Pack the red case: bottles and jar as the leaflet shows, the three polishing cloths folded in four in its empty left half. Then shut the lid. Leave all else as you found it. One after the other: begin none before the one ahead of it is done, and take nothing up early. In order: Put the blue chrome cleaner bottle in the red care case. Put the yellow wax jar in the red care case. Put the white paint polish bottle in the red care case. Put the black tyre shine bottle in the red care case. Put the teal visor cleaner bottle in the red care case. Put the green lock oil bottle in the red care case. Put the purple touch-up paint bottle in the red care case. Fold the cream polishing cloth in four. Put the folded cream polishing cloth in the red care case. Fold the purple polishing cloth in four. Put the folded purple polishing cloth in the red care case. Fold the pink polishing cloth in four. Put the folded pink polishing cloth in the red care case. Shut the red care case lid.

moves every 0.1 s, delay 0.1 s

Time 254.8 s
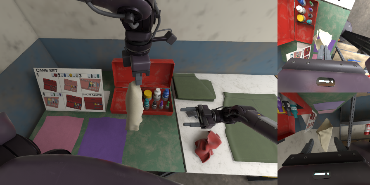C551 R554638322400509503497500400070e615577253 L500578325500600500513500401002e429492298 E517552

hold
hold
hold
hold
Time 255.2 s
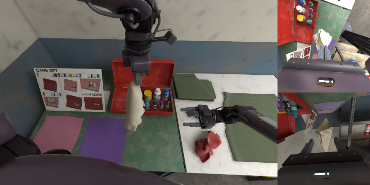C551 R554638322400509503497500400070e615577253 L500578325500600500513500401002e429492298 E517552

hold
hold
hold
hold
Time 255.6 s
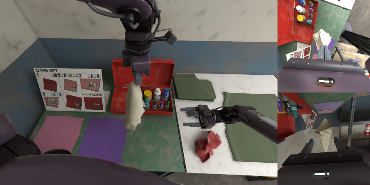C551 R554638322400509503497500400070e615577253 L500578325500600500513500401002e429492298 E517552

hold
hold
hold
hold
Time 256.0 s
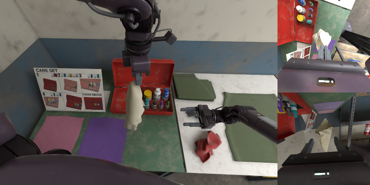C551 R554638322400509503497500400070e615577253 L500578325500600500513500401002e429492298 E517552

hold
hold
hold
hold
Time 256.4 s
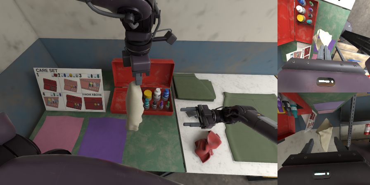C551 R554638322400509503497500400070e615577253 L500578325500600500513500401002e429492298 E517552

hold
hold
hold
hold
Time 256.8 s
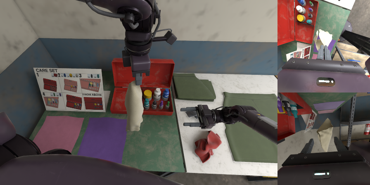C551 R554638322400509503497500400070e615577253 L500578325500600500513500401002e429492298 E517552

hold
hold
hold
hold
